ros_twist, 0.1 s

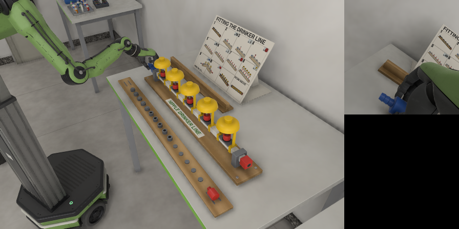R 554 -360 65, 19 -7 -98, 88 -44 20, 22, tips 16 26 124, 24 64 125, 7 62 125, -10 43 56. Base. Camera -424 -1234 786, 61 48 -63, 57 -82 -7

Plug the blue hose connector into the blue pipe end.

twist: {linear: {x: -0.005, y: -0.016, z: 0.001}, angular: {x: -0.06, y: -0.12, z: -0.03}}
gripper: {position: 0.007}
thumb: {thumb_x: 0.000, thumb_y: 0.000, thumb_z: 0.000}
index: {index_x: 0.000, index_y: 0.000, index_z: 0.000}
middle: {middle_x: 0.000, middle_y: 0.000, middle_z: 0.000}
ring: {ring_x: 0.000, ring_y: 0.000, ring_z: 0.000}
cmd_vel: {linear: {x: 0.000, y: 0.000}, angular: {z: 0.00}}
